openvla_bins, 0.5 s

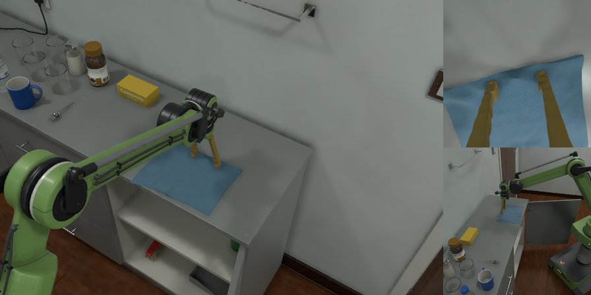R -52 36 1458, 3 62 79, 86 38 -33, 74. Camera 1893, 3 -69 -72

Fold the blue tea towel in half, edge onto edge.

141 113 143 130 129 127 196
